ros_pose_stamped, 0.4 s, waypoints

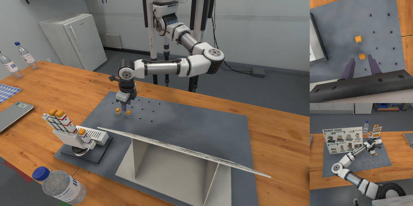R 670 -58 92, 2 -24 -97, -100 -9 0, 38. Base. Camera 1057 318 591, -63 -34 -70, -41 91 -8
pose: {position: {x: 0.6697, y: -0.0577, z: 0.0919}, orientation: {x: 0.732, y: -0.670, z: 0.092, w: 0.083}}
gripper: {position: 0.0383}
base: {forward: 0.0000, left: 0.0000, turn_left: 0.000}

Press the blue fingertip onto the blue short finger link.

pose: {position: {x: 0.6697, y: -0.0577, z: 0.0849}, orientation: {x: 0.732, y: -0.670, z: 0.091, w: 0.083}}
